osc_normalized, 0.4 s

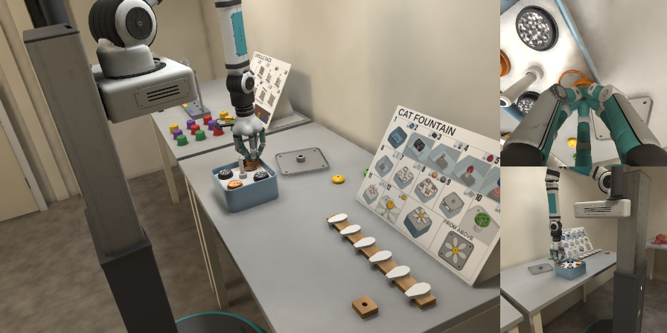R 386 138 104, 0 0 -100, 100 6 0, 7, tips 0 -11 147, 11 -4 147, 7 9 147, -7 10 147, -11 -3 147. Base. Camera -122 -983 686, 36 82 -45, 87 -46 -14

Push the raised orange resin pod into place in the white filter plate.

[-0.054, -0.034, -0.004, 0.000, 0.000, 0.000, 0.94, 0.000, 0.000, 0.000, -0.004, 0.005, -0.006, 0.000, 0.000, 0.000, 0.000, 0.000, 0.000, 0.000, 0.000, 0.000, 0.000, 0.000, 0.000]
